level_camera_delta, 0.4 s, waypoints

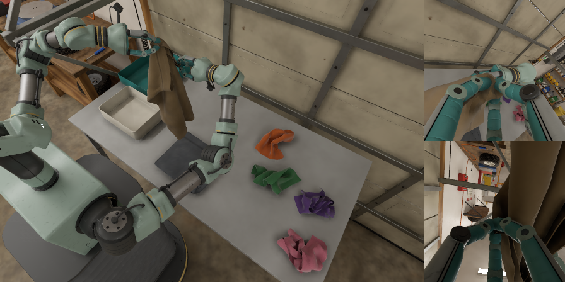R -121 607 776, -77 22 60, -64 -34 -69, 0, tips 0 -6 148, 6 0 147, -8 6 149. L -193 481 729, 93 28 25, 36 -86 -36, 3, tips 0 7 147, 9 -8 148, -9 -5 147. Base. Camera 1959, 0 83 56, 100 0 0

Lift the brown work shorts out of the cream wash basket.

R496500497500500500556t500534473i460480457m543473453 L500499500500500500547t500466473i460525457m541523457 B500500500
